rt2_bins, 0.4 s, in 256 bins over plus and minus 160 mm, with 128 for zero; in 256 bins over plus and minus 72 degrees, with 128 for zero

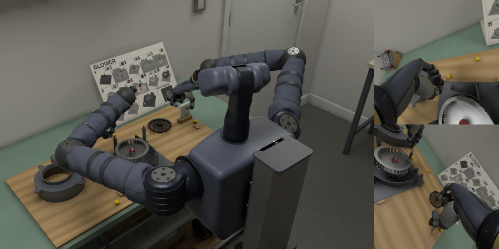R 542 -196 184, 0 0 -100, 83 56 0, 18, tips 17 23 106, 17 70 108, 6 43 74, -10 40 66, -21 39 60. L 618 118 147, 1 0 -100, -83 -56 -1, 20, tips 15 -28 124, 24 -64 125, 6 -64 125, -10 -43 56, -22 -42 51. Base. Camera -538 649 1050, 64 -52 -57, -62 -79 2

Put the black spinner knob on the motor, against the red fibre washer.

0 128 128 128 128 128 128 205 128 128 128 128 128 128 128 128 128 128 128 128 128 128 128 90 104 137 127 128 157 239 128 128 128 128 128 128 128 128 128 128 128 128 128 128 128 128 128 128
